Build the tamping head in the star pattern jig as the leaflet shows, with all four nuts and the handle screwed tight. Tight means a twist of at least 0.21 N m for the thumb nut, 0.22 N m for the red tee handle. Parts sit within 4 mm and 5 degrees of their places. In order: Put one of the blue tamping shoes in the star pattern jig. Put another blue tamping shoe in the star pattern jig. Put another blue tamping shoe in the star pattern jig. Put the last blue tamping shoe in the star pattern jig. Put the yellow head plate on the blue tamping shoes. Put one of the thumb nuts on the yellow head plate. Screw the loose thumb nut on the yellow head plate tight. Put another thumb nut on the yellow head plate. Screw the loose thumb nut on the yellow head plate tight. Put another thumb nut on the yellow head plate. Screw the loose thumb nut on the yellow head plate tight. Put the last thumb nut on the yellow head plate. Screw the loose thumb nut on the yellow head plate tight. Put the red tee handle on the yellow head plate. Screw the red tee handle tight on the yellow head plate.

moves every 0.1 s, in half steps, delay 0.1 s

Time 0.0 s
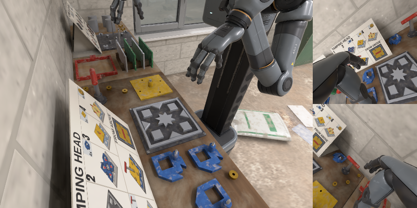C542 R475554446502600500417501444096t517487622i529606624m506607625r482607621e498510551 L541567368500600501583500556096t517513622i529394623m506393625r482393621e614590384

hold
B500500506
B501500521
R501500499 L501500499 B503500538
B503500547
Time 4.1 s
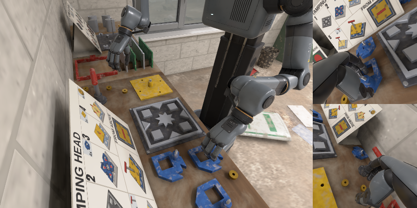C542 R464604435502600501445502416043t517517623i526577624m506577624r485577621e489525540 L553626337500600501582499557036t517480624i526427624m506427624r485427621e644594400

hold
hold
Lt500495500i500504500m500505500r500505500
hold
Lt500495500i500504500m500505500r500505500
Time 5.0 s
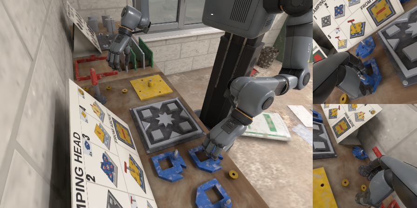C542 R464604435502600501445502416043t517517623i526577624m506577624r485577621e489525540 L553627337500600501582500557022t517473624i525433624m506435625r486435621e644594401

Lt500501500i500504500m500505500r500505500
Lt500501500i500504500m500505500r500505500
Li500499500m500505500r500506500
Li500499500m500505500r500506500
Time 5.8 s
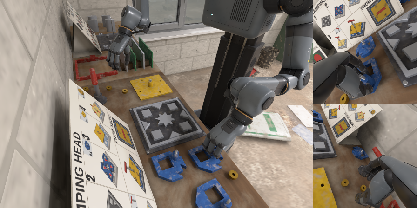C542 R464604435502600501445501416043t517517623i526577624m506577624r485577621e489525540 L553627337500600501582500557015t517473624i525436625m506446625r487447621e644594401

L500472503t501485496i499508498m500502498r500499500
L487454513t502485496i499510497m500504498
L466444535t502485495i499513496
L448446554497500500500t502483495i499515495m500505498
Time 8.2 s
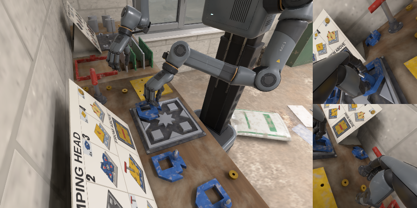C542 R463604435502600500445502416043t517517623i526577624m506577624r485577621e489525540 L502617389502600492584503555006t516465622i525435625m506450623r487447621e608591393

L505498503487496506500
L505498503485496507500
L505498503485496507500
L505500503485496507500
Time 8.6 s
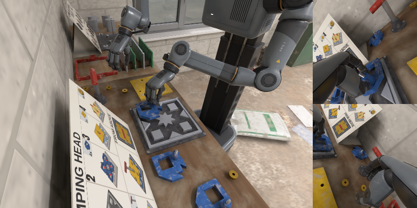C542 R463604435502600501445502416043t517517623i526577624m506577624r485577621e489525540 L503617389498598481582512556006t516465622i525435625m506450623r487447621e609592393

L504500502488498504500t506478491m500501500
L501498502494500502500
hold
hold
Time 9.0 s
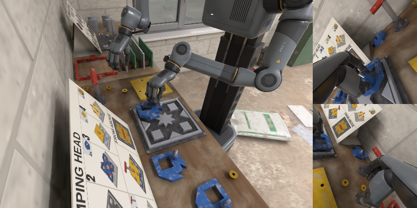C542 R463604435502600501445502416043t517517623i526577624m506577624r485577621e489525540 L503617389496597475581518556006t516465622i525434625m506450623r487447621e611592394

L501498502
L501500502497500500500
L502504503493500498500
L501506502
L500508500
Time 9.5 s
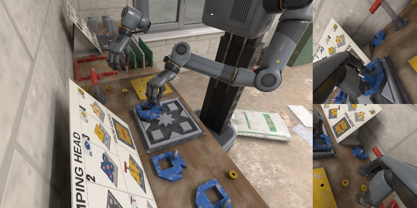C542 R463604435502600501445502416043t517517623i526577624m506577624r485577621e489525540 L503618389497596473581518556006t516465622i525434625m506450623r487447621e610592394

L502510499498500501500t507479491i498524490m500500501
L503510500
L503508500500500503500
L503508500502500506500
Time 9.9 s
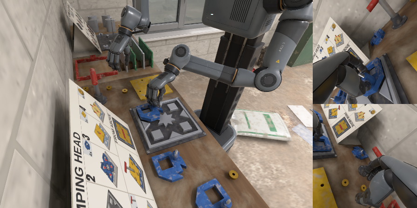C542 R463604435502600501445502416043t517517623i526577624m506577624r485577621e489525540 L503621389497596471581519556006t517465622i525435625m506450624r487447621e611592394

L503508500503500508500
L504508499502500506500
L503510498502500506500
L503514498502500506500
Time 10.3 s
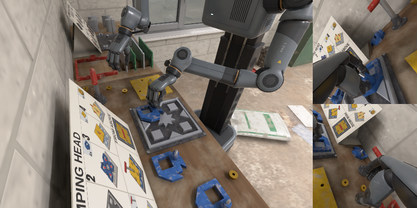C542 R464604435502600500445501416043t517517623i526577624m506577624r485577621e489525540 L504622390493596473580522556006t517465622i525435625m506450624r487447621e613593394

L502514496t505479492i498524491m500504497
L502506499
hold
hold
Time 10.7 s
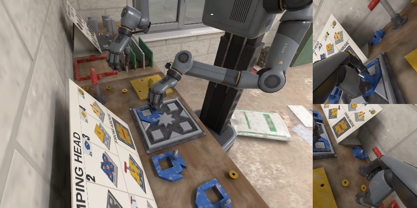C542 R463604435502600501445502416043t517517623i526577624m506577624r485577621e489525540 L504625389490596474580523556005t517465622i525435625m506452623r487447621e615593394

hold
L501502502t505483494i498519493m500501499
Lt502493498i499508498
Lt500501500i500499500m500499500
Li500499500m500499500r500498500
Lt500502500i500499500m500498500r500497500
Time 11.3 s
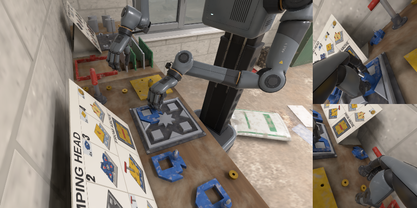C542 R464604435502600501445501416043t517517623i526577624m506577624r485577621e489525540 L504625389490596474579523556007t516465622i525433625m506451622r487447621e615593394

Lt500503500i500499500m500497500r500496500
L498500501t500506500i500496499m500493500r499494500
Lt501511501i501491499m500482502r499484500
Lt501512501i501489499m500476502
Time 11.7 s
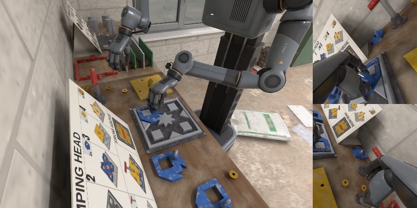C542 R464604435502600501445502416043t517517623i526577624m506577624r485577621e489525540 L504625389490596474579523556011t516468622i526431626m506449622r487444621e615593394

Li501494500m500479501r499490500
Li500501500m500489500r499493500
Li500504500m500498500
L502496499i500504500m500502501
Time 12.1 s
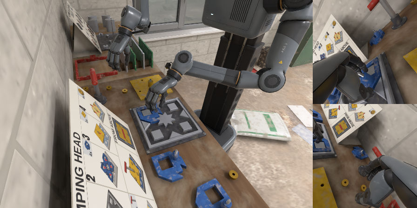C542 R464604435502600501445502416043t517517623i526577624m506577624r485577621e489525540 L504625389490596474579523556041t517480623i526422625m506424624r485429621e615593394

L502476499
L502454496502498499500
L507442477504490499500e491494489
L513442452507482502500
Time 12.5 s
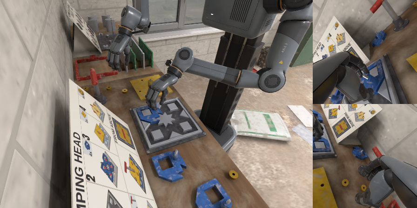C542 R464604435502600501445502416043t517517623i526577624m506577624r485577621e489525540 L504620389491596474579523557039t517481623i526426625m506426625r485425621e614593394

L520464428511474504500
L523486413514470502500
L525494406514468502500
L526494408514468502500
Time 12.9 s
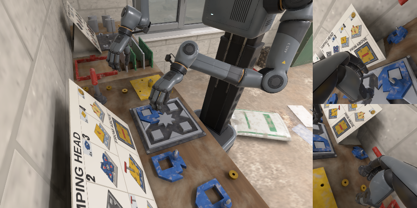C542 R463604435502600500445501416043t517517623i526577624m506577624r485577621e489525540 L507612377492598480569520569038t517481623i526426625m506426625r485425621e615592392

L525496409513468500500e494492487
L522498409513466500500e488488482
L523498410512466498500
L525496409512466498500
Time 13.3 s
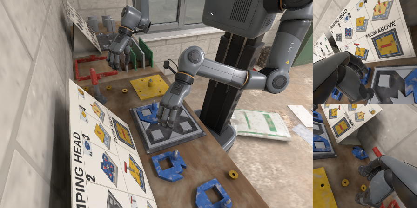C542 R464604435502600500445501416043t517517623i526577624m506577624r485577621e489525540 L514611355496599491547510588038t517481623i526426625m506426625r485425621e613591389

L523496413512468498500
L521496420509472498500
L515506442506480498500
L511518463503486498500
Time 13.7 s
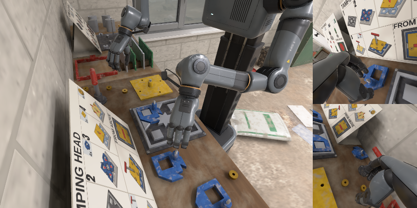C542 R464604435502600500445501416043t517517623i526577624m506577624r485577621e489525540 L519610336498600499524502597038t517481623i526426625m506426625r485425621e609588385

L504514482
L501506494500498500500
hold
hold
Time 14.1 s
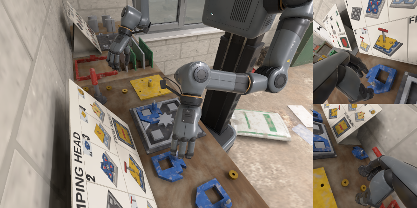C542 R464604435502600501445502416043t517517623i526577624m506577624r485577621e489525540 L520613330499600501518499598038t517481623i526426625m506426625r485425621e607587384

L500520503t500499500i500501500m500501500r500501500
L500542503t500495499i500503499m500502499
L500550503t500499500i500501500m500501500
L498546501
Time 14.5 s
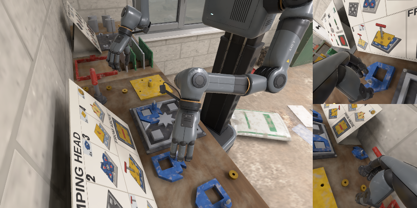C542 R464604435502600501445501416043t517517623i526577624m506577624r485577621e489525540 L520619331499600501518499598035t517478623i526428624m506427624r485426621e608587386

L498540501
L501532502e506502498
L501518502
L502506499
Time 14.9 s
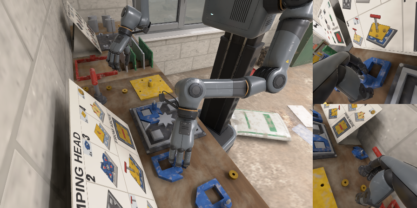C542 R463604435502600501445502416043t517517623i526577624m506577624r485577621e489525540 L520627331499600501518499598036t517479623i526427625m506427625r485426621e609588386

hold
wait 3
Lt500496500i500505500m500505500r500505500
hold
Li500505500m500505500r500505500
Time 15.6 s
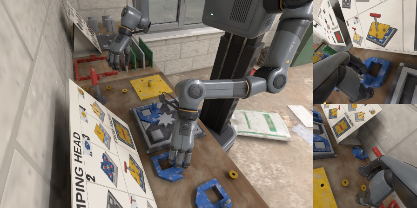C542 R464604435502600501445501416043t517517623i526577624m506577624r485577621e489525540 L520627331499600501518499598035t517479623i526428625m506428625r485427621e609588386

Lt500497500i500505500m500505500r500505500
Lt500497500i500505500m500505500r500505500
Lt500497500i500505500m500506500r500505500
Lt500497500i499505500m500506500r500505500
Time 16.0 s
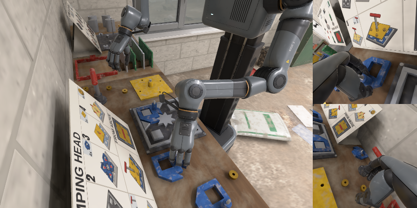C542 R464604435502600501445502416043t517517623i526577624m506577624r485577621e489525540 L520627331499600501518499598025t517475623i525434625m506434625r486433621e609588386

Lt500497501i500500499m500506500r500505500
Lt500496501i500499500m500506500r500505500
Lt500496500m500501500r500505500
Lt500495498i500504499m500502498r500505500
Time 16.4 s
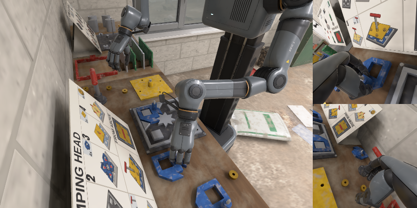C542 R464604435502600501445502416043t517517623i526577624m506577624r485577621e489525540 L520627331499600501518499598017t517472624i525437625m506440625r486439621e609588386

Lt501487495i499510497m500505497
Lt502482493i499512496m500507496
Lt502482494m500507497
L500486500i499510497
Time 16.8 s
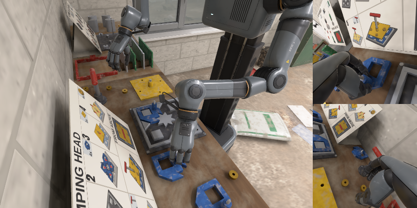C542 R464604435502600501445502416043t517517623i526577624m506577624r485577621e489525540 L520627331499600501518499598014t517470623i525438624m506441625r487445621e609588386

L500468500
L505448509498512501500
L514430524498530501500t502483495i499512496m500508497
L524426537500544503500t502481493i499514495
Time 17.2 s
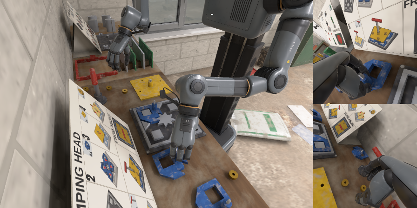C542 R463604435502600501445502416043t517517623i526577624m506577624r485577621e489525540 L520621332499600501522500598013t517468623i525437625m506440625r487445621e610588386

L528436544498552504500t502478492i499515495m500509496
L530452550498554504500t503477491i499516494m500510495
L532470559498554501500t503477492e573500496
L528484567497556502500
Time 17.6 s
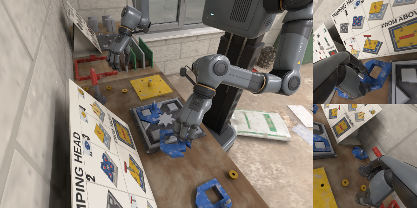C542 R464604435502600501445502416043t517517623i526577624m506577624r485577621e489525540 L525609340497600500551502586013t516468622i525437625m506440625r487445621e623590385

L520494574498556504500
L511498575500556503500
L502498577497556502500
L496498579497554502500
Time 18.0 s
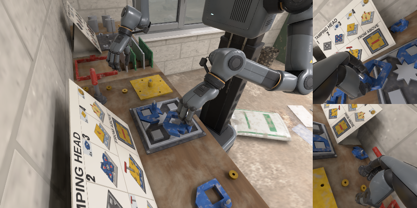C542 R464604435502600501445502416043t517517623i526577624m506577624r485577621e489525540 L531606357495600500585504552012t516468623i525437625m506440625r487445621e637589385

L495498581497554502500
L494498579497554502500
L493498582497556502500
L494510573497550502500
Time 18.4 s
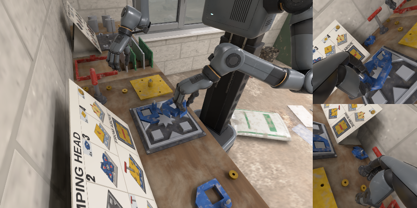C542 R463604435502600501445502416043t517517623i526577624m506577624r485577621e489525540 L530606374493600498599507513012t516468623i525437625m506440625r487445621e641586383

L495534558498538504500
L496548537500526503500
L498548514
L500534503
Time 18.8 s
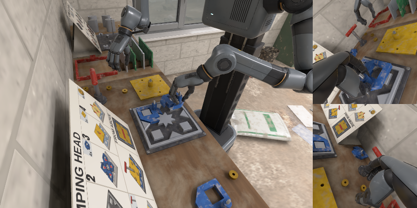C542 R463604435502600501445502416043t517517623i526577624m506577624r485577621e489525540 L529611386492600498599508485012t516468623i525437625m506440625r487445621e642585381

L500514500
hold
L500498500
hold
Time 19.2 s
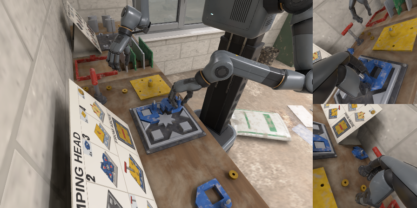C542 R464604435502600501445502416043t517517623i526577624m506577624r485577621e489525540 L528617387491600499598508482012t516468623i525437625m506440625r487445621e643586382

L503498500505500503500
L504500499512502506500
L505500496515504506500
hold
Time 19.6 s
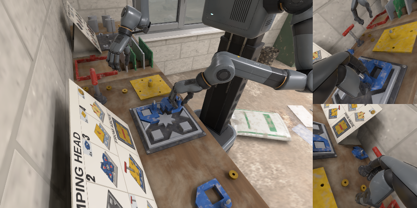C542 R463604435502600501445502416043t517517623i526577624m506577624r485577621e489525540 L529618387489599504598512482012t516468623i525437625m506440625r487445621e644585382

hold
hold
hold
hold
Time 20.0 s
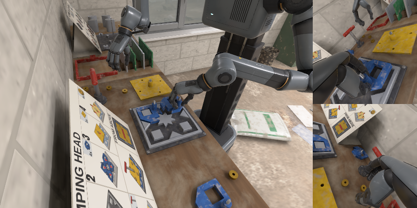C542 R463604435502600501445502416043t517517623i526577624m506577624r485577621e489525540 L529618386488599507597513482012t516468623i525437625m506440625r487445621e645585382

L500500500
L501504502
L500506503500500500500
L498508501
